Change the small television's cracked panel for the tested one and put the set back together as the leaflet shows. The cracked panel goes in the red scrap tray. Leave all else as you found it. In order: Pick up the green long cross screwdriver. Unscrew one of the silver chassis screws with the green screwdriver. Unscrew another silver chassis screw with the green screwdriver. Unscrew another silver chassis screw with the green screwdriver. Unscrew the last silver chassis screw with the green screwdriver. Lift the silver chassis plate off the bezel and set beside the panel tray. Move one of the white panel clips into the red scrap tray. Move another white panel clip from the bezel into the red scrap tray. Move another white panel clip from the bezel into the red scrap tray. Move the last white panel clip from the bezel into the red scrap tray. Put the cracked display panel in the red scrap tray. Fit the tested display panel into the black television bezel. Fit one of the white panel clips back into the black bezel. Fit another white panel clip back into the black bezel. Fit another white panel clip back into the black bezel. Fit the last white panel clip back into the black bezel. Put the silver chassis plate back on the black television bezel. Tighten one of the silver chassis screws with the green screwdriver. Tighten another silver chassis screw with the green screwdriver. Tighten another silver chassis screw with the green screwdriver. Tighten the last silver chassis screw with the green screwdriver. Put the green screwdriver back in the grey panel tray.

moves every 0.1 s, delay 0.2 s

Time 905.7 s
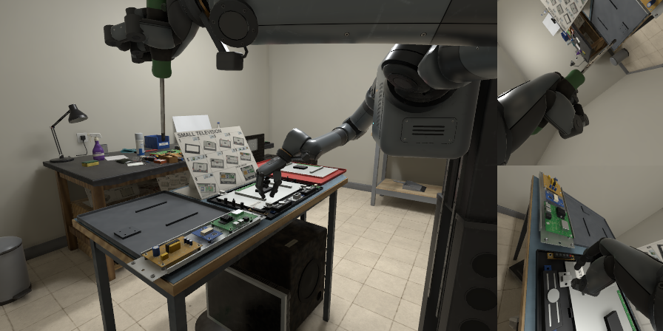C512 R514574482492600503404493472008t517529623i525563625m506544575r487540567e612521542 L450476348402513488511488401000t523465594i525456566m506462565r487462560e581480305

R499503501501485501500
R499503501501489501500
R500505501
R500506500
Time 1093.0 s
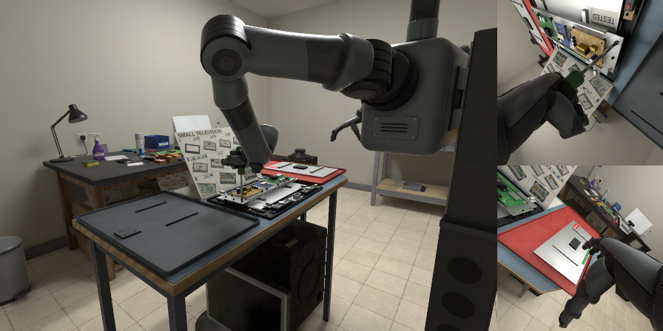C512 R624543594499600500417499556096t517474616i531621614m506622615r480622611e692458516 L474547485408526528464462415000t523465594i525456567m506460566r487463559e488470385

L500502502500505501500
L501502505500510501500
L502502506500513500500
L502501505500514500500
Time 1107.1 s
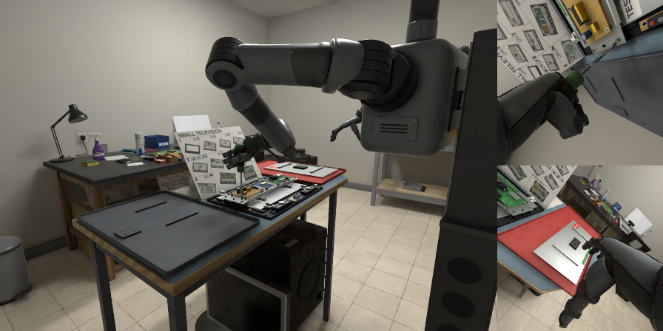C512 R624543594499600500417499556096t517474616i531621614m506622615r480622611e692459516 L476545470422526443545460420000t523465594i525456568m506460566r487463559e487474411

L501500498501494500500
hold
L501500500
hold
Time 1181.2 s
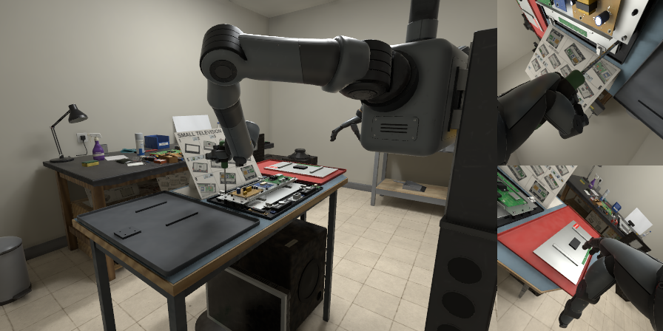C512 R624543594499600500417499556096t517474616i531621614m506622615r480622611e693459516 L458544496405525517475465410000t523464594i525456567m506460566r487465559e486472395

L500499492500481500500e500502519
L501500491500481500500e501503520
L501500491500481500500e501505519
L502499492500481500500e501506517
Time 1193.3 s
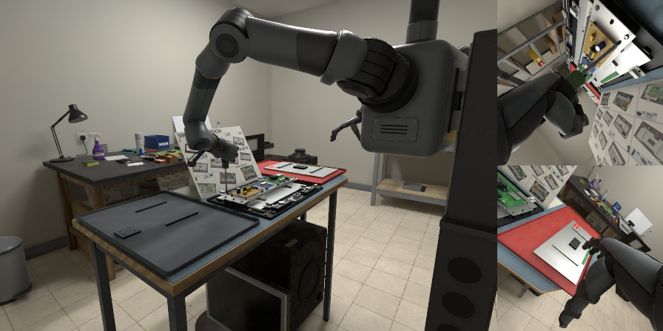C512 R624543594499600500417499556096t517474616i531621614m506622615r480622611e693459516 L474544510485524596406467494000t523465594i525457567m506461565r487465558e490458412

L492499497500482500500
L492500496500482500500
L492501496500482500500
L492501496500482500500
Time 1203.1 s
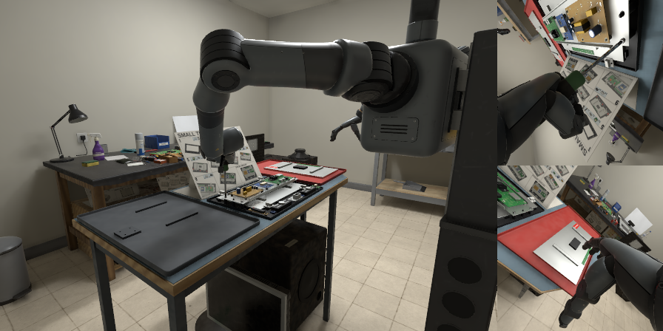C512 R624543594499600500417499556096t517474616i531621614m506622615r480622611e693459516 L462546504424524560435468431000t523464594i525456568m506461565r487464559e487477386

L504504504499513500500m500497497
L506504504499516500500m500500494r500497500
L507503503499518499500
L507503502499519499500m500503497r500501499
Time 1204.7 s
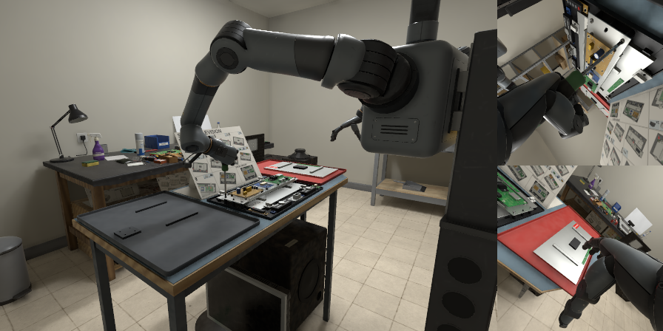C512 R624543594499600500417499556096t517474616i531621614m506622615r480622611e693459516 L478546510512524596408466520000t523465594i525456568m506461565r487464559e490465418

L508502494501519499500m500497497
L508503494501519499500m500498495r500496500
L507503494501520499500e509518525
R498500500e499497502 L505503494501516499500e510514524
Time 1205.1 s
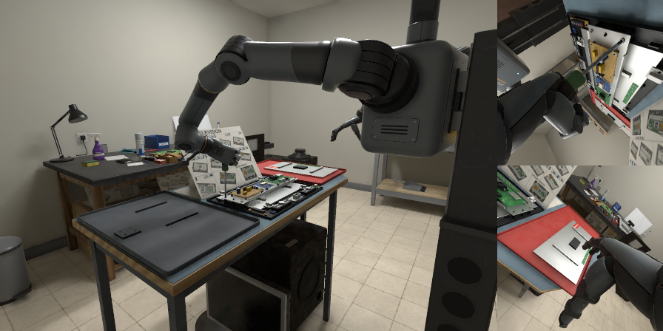C512 R625543594499600500417499556096t517474616i531621614m506622615r480622611e693459516 L483546508539524589417467545000t523464594i525456568m506458567r487462560e492470426

L502503497501508499500m500502496r500502499e506509513
Lm500503495r500503498
L500503498501501499500m500503494
L500502499m500502493r500501498
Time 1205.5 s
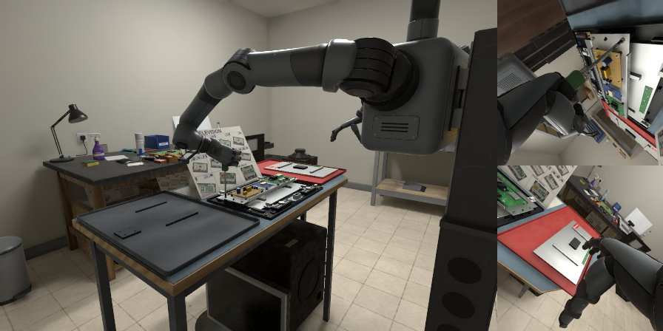C512 R624543594499600500417499556096t517474616i531621614m506622615r480622611e692459516 L486546506557525579429467562000t523464594i525456568m506459567r487462560e495475434

Lm500500493r500499499
R500500501 L500501500m500499493r500497500
L500498501500499498500
L499496501500498498500
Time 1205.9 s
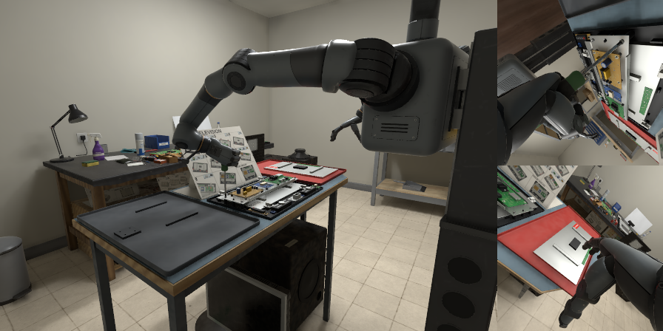C512 R624543594499600500417499556096t517474616i531621614m506622615r480622611e692459516 L486546506557525578429467562000t523465594i525457567m506462565r487465558e495475434

L499494501501497499500
L499493501501494500500
L498494502500489500500
L495497504500484500500
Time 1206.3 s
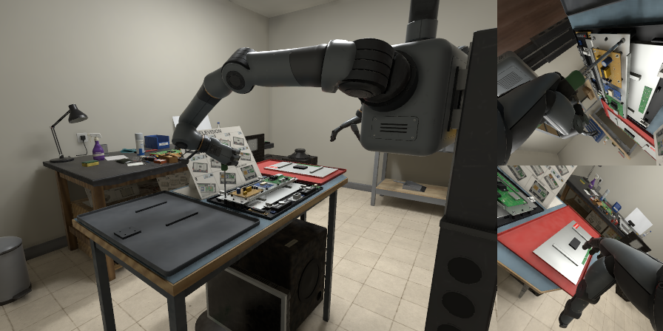C512 R624543595499600499417499556096t517474616i531621614m506622615r480622611e692459516 L486546507555525580427468560000t523465594i525457567m506461565r487463559e495474433

L493499505500482500500
L492499504500481500500
L492500502500481500500
L492500501500482500500
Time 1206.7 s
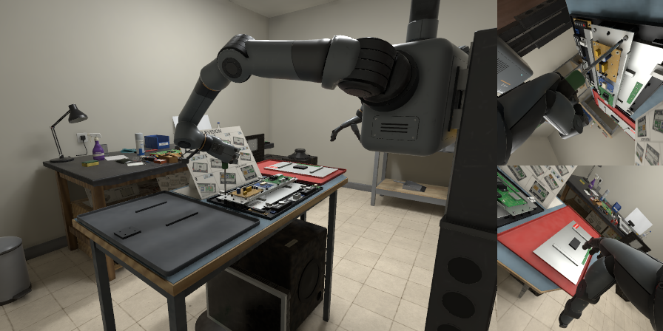C512 R624543594499600500417499556096t517474616i531621614m506622615r480622611e692459516 L483544509536524590416467543000t523464594i525456567m506461565r487463559e492467427

L493499501500482500500
L493499501499482500500
L493499501499482500500
L492499501500482500500
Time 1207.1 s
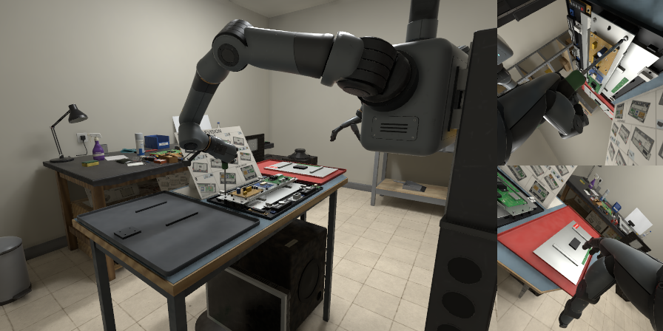C512 R624543594499600500417499556096t517474616i531621614m506622615r480622611e692459516 L478544510510524597407468517000t523464594i525456567m506462565r487463559e491461419

L492499500500482500500
L492498499500482500500
L492498498500482500500
L492500497500481500500
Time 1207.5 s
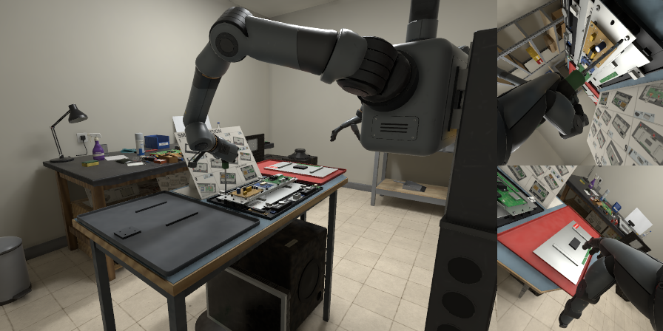C512 R624543594499600500417499556096t517474616i531621614m506622615r480622611e692459516 L474544510483524595406468491000t523464594i525456567m506462565r487463559e490457412

L492500497500481500500e497505476
L493500496500482499500e496511473
L493499496500482499500e496514474
L493500495500482500500
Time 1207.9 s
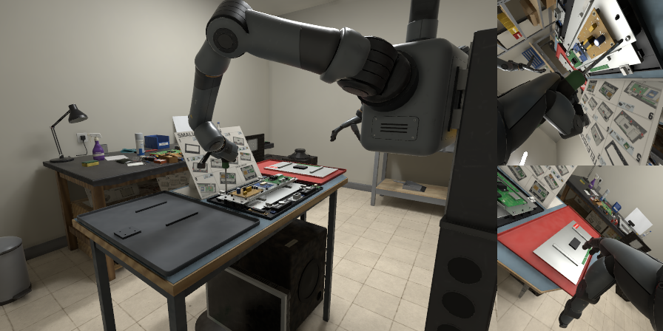C512 R624543594499600500417499556096t517474616i531621614m506622615r480622611e693459516 L469544509457524587412468465000t523464594i525456567m506462565r487463559e489458404

L493500494500482500500
L494500495500484500500e496534472
L496500495500488500500e499533475
Re500500500 L497499496501490500500e500525483
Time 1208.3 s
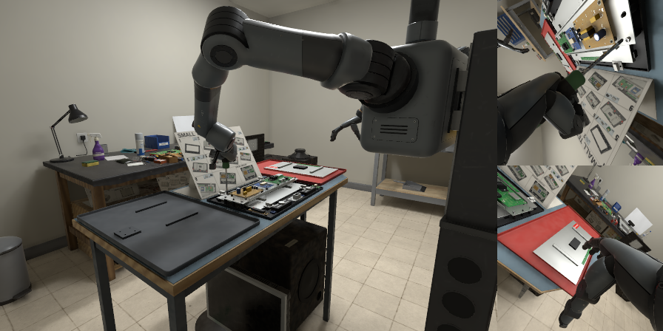C512 R624543594499600500417499556096t517474616i531621614m506622615r480622611e693459516 L465544506434525571425468442000t523464594i525456567m506462565r487463559e487466392

L498499497501491501500e500510496
L496499498501492501500m500498499e500498503
Re500501499 L498502499500496501500m500496499r500499500
Lm500495500
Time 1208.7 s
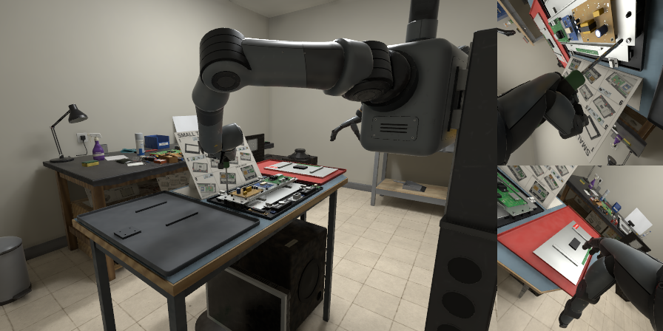C512 R624543594499600500417499556096t517474616i531621614m506622615r480622611e692458516 L463543504424525560435468431000t523464594i525456567m506462565r487463559e487476385

Lr500499499
Lm500496498r500499498
Lm500498496
L500499499500499500500
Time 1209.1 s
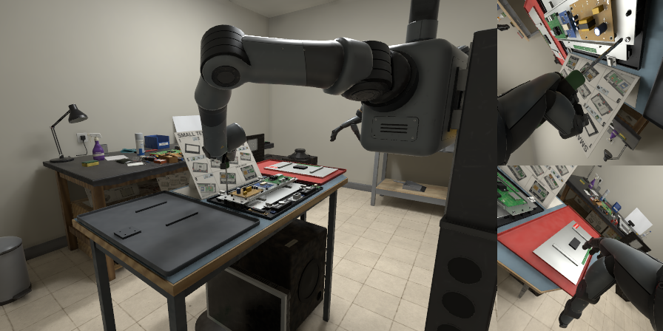C512 R624543594499600500417499556096t517474616i531621614m506622615r480622611e692459516 L462544503421525557438468428000t523464594i525456568m506459567r487462560e487475386

L499499498500493500500
L496499496500486500500m500502496r500500499
L495500494500482500500m500503494
L496501492500481500500
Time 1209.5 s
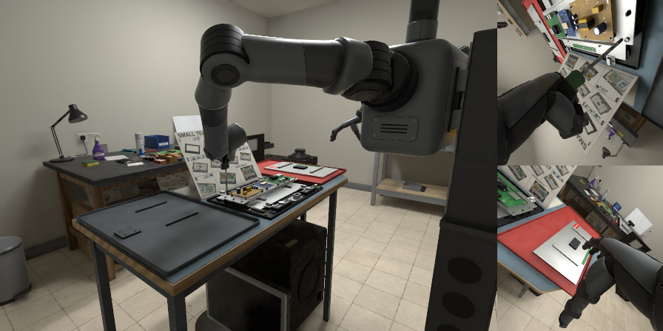C512 R624543594499600500417499556096t517474616i531621614m506622615r480622611e692459516 L462544503419524554441468426000t523464594i525456568m506458567r487462560e487473387

L496500491500481500500m500502493r500500498
L496500490499481500500m500500493r500499498
L497500490499481500500m500499493r500498498
L499499492500481500500
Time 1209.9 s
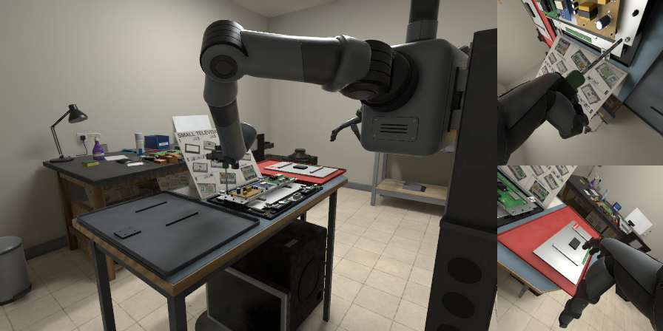C512 R624543594499600500417499556096t517474616i531621614m506622615r480622611e692459516 L459544499408524530463469413000t523464594i525456567m506461566r487463559e487471393

L500499492500481500500
L500499492500481500500e500501520
L500499492500481500500m500497499r500499500
L499499492500481500500m500496499
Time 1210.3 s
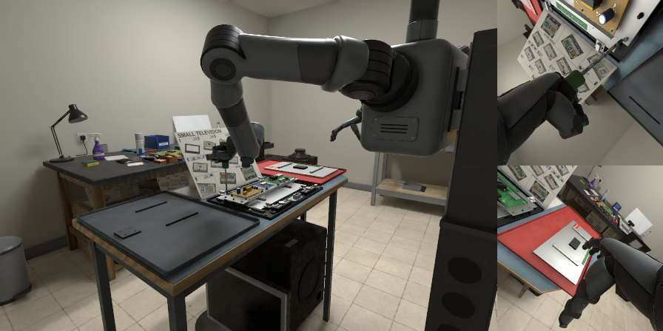C512 R624543594499600500417499556096t517474616i531621614m506622615r480622611e692459516 L458544493403525503489468406000t523464594i525456567m506461565r487463559e486471399

L500500492500481500500m500495500r500498500
L501500493500481500500m500496498
L502500493500481500500r500498499
L503499493500481500500m500499494r500499498e503505519
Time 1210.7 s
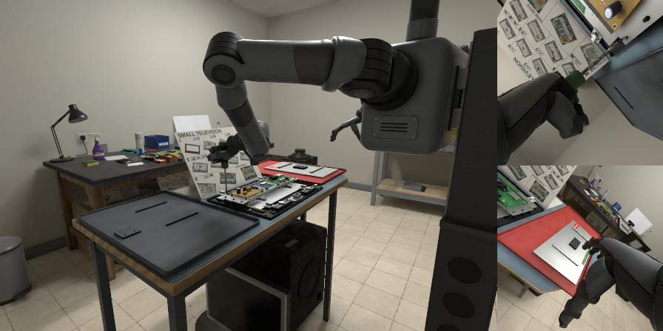C512 R624543594499600500417499556096t517474616i531621614m506622615r480622611e692458516 L458544489406525476515468407000t523464594i525456568m506459567r487462560e486473407

L504499493500481500500e504505520
L505499493500481500500e504506519
L506500494500481500500m500502497r500501499
L506500494500482500500m500502496
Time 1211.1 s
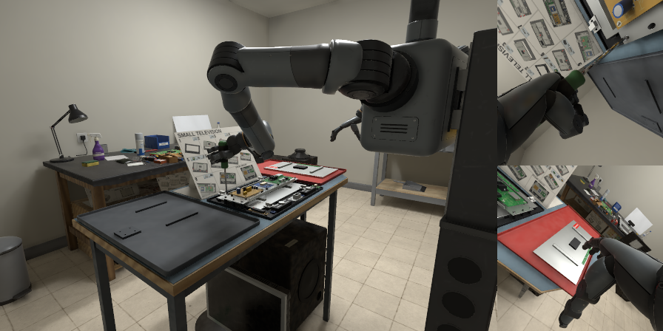C512 R624543594499600500417499556096t517474616i531621614m506622615r480622611e692459516 L459544484417525450541467415000t523464594i525456567m506459567r487462560e488476415

L506501494500482500500m500502494
L505501494500482500500m500501493
L505500494500484500500m500500493r500499499
L505499495500487500500m500499493r500498499
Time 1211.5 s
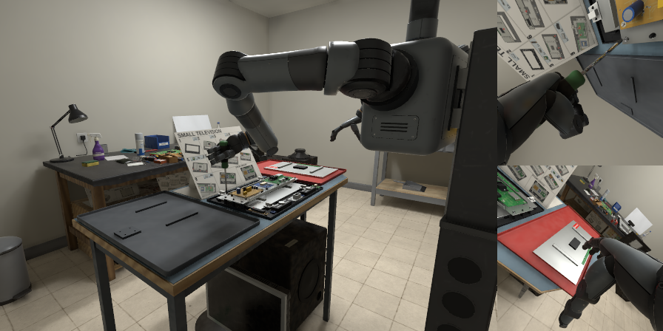C512 R624543594499600500417499556096t517474616i531621614m506622615r480622611e692458516 L463544481434525429563468429000t523464594i525457567m506461566r487463559e490480422

L504500496500490500500e503502509
Re501503499 L503500497500493500500e503497508
L502499499500496500500m500498499r500499500e502497505
Lm500497499
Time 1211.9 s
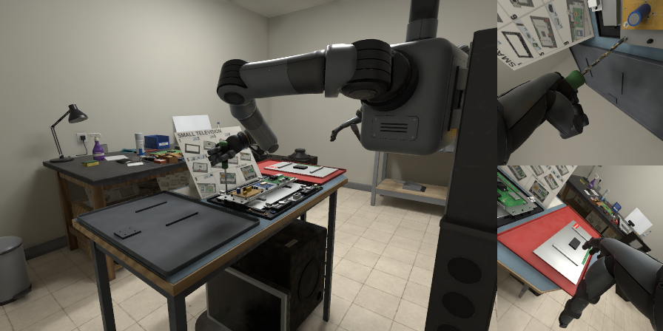C512 R624543594499600500417499556096t517474616i531621614m506622615r480622611e692459516 L465544478450524417576467444000t523465594i525457567m506461565r487463559e491482427

Lm500496499r500498500
Lm500497497
hold
L500499500500500501500m500498494r500499498
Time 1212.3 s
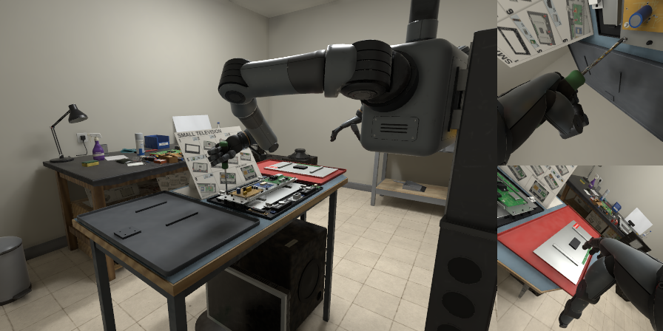C512 R624543594499600500417499556096t517474616i531621614m506622615r480622611e692459516 L466544478453524415578467447000t523464594i525456568m506459566r487462560e492482428

L500499500500499502500e502495504
L500499500500499503500e503493506
Lm500500498r500500499e502494505
L500499499500500501500m500501496r500501499
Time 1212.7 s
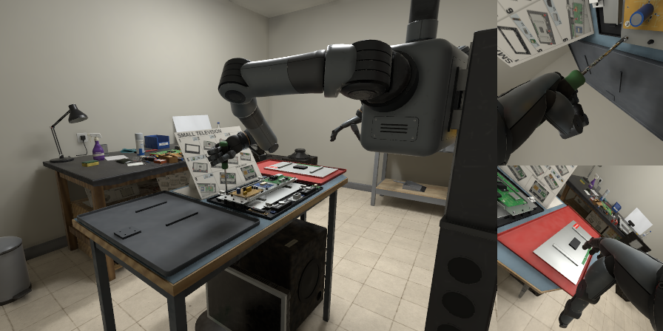C512 R624543594499600500417499556096t517474616i531621614m506622615r480622611e693459516 L466544478453523415579468447000t523464594i525456567m506459566r487462560e492481429

Lm500501495
Lm500500494
L500500500500500500500m500499493r500499499
Lr500498499
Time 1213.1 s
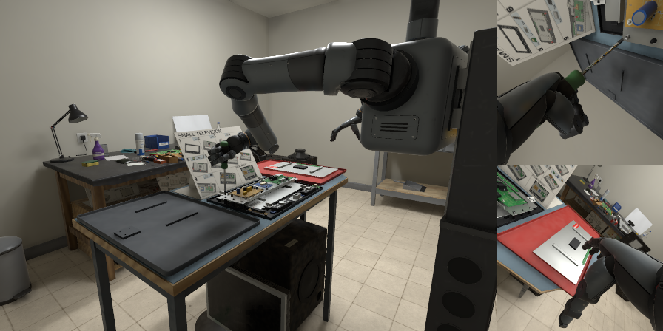C512 R624543594499600500417499556096t517474616i531621614m506622615r480622611e692458516 L466544478452522415580470448000t523464594i525456567m506460566r487463559e493479430

L500501500e501496502
L501502499500500499500e501494502
L501502499m500499499r500499500e501495502
L500503499m500498498e501495502
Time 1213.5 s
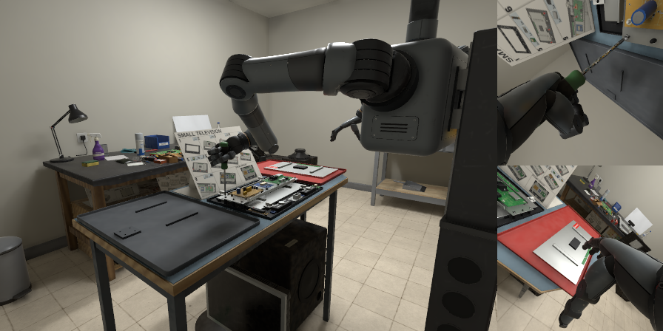C512 R624543594499600500417499556096t517474616i531621614m506622615r480622611e692459516 L466544477452522415580470448000t523465594i525457567m506460566r487463559e493479431

L500503500m500497497e501497502
L501503500r500498499
Lm500498495
Lm500498494
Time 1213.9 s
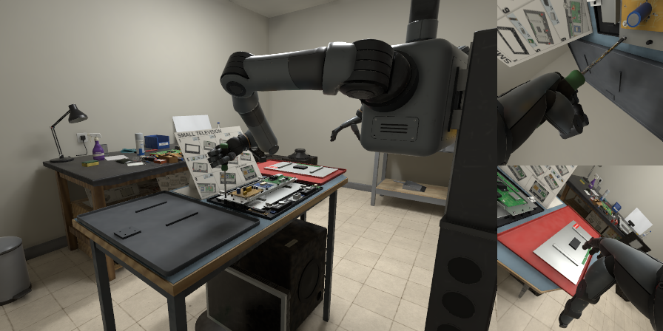C512 R624543594499600500417499556096t517474616i531621614m506622615r480622611e693459516 L466546477453522415580469448000t523465594i525456568m506460566r487463560e494477432

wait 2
L500501500500501499500m500500498r500500499
L500502501500502499500m500500497
L499502501500503500500m500500496
L498502501500505500500m500499494
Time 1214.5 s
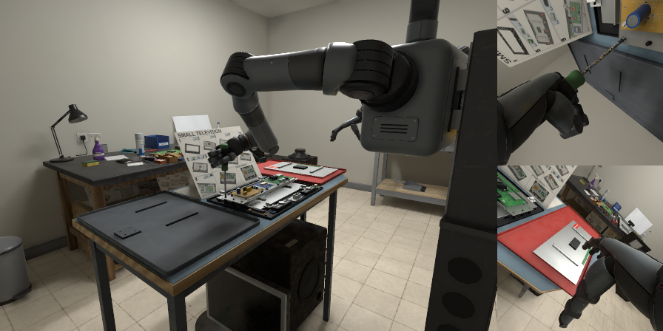C512 R624543594499600500417499556096t517474616i531621614m506622615r480622611e693459516 L466546477452522415579469447000t523465594i525456567m506460566r487463559e494478432

L497502502500507500500r500499499
L496502503499509500500r500498499
L496502503499511500500
L496502504500512500500
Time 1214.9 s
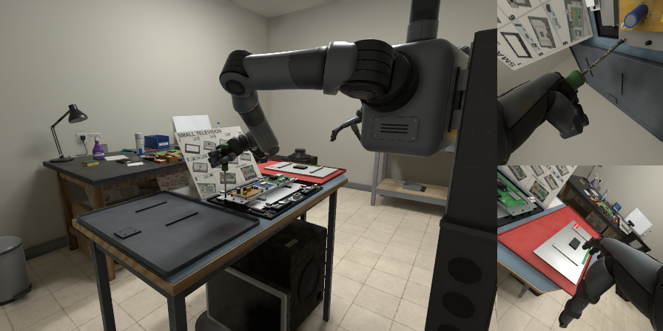C512 R624543594499600500417499556096t517474616i531621614m506622615r480622611e693459516 L465546478446523419575470442000t523465594i525456567m506460566r487463559e493477430

L495502505500515500500m500499499r500499500
L494503507499518500500m500498498
L494503508499519500500m500498497r500499501e497490490
L495503508500519500500m500497496r500498500e497489489
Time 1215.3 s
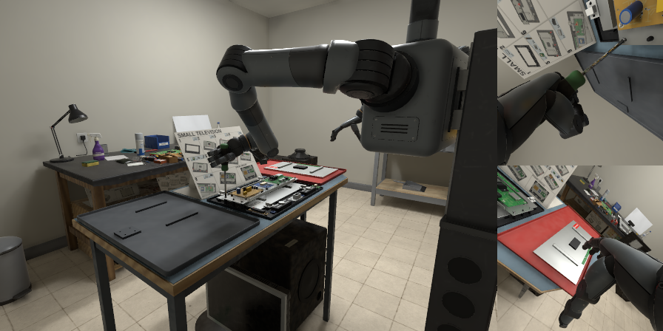C512 R624543594499600500417499556096t517474616i531621614m506622615r480622611e693459516 L463546480432523430563470429000t523465594i525456567m506460566r487463559e491474426

L495503508500519500500
L495503509499520500500m500498495
L497504510499520500500e494502480
L498504509500520501500e494505479
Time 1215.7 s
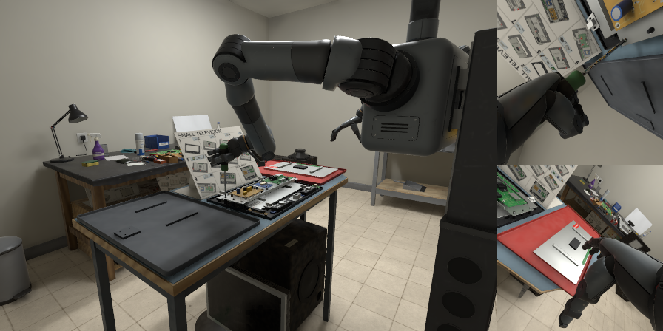C512 R624543594499600500417499556096t517474616i531621614m506622615r480622611e692459516 L459546485416523452541470414000t523465594i525456568m506460566r487462559e490470421

L499504508500520501500e495504478
L500504508500520500500e495506475
L500504508500519500500e496505477
L500504509500520501500
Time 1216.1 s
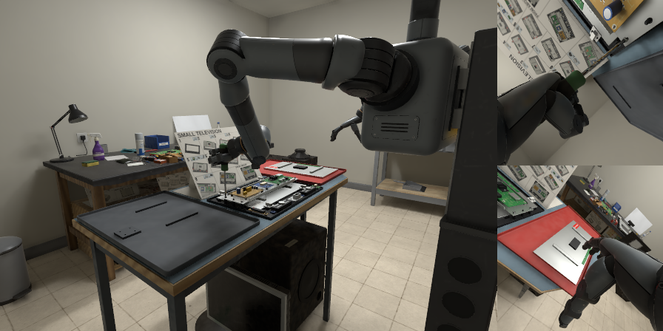C512 R624543594499600500417499556096t517474616i531621614m506622615r480622611e692459516 L458546490405523478514470406000t523465594i525456567m506460566r487462559e488470412

L501504509500520500500
L502504508500520500500e499506477
L502503508500520501500e499508478
L503503508500520501500
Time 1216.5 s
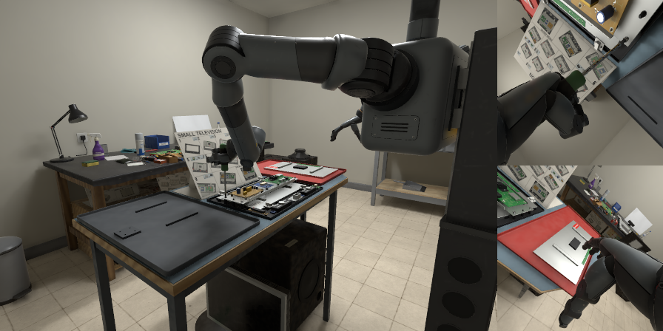C512 R624543594499600500417499556096t517474616i531621614m506622615r480622611e692458516 L458546495403523506487470406000t523465594i525456567m506460566r487462559e486470403

L503503508500520500500
L503504506500518500500
L502504502500511500500
R500500500
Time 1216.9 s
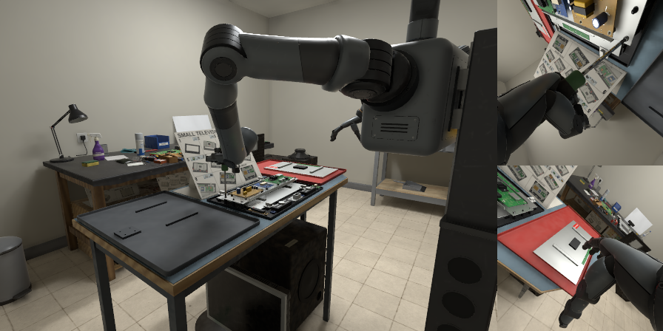C512 R624543594499600500417499556096t517474616i531621614m506622615r480622611e692459516 L459546500409523534460470413000t523465594i525456567m506460566r487462560e486472395

hold
L500503500500501501500
hold
hold
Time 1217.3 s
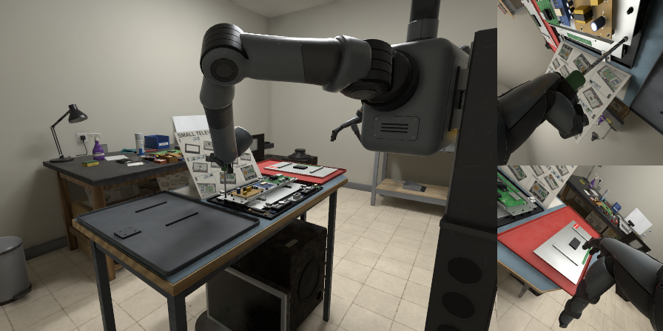C512 R624543594499600500417499556096t517474616i531621614m506622615r480622611e692459516 L460546501413523543452470418000t523465594i525456567m506460566r487462559e486472392

L503503502500508500500
L505502506500516500500
L505502505500517500500
L505502503500514500500e501506493
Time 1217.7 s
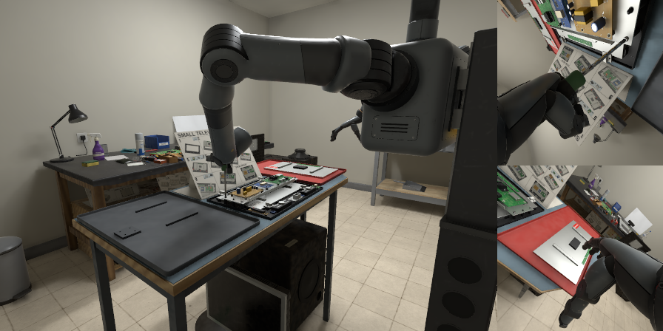C512 R624543594499600500417499556096t517474616i531621614m506622615r480622611e692459516 L460546502415523547448470420000t523465594i525456567m506460566r487462559e486473391

Re500500500 L505502502500513500500e500494503
L506502504500515500500e500481514
L506502505500517500500
L507502505499518500500
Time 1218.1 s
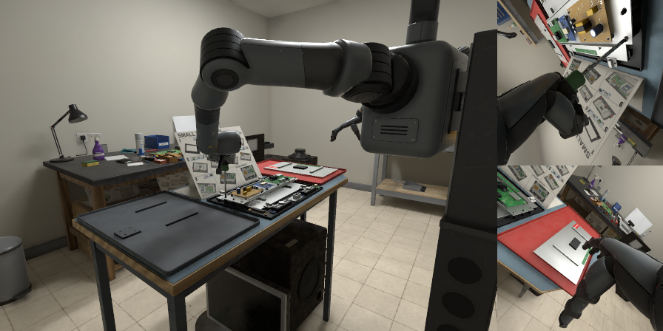C512 R624543594499600500417499556096t517474616i531621614m506622615r480622611e693459516 L463546505428522565431470434000t523465594i525456567m506460566r487462559e487474388

L507503505499519500500
L507503504499520500500
L508502502500520500500
L509502502500519500500
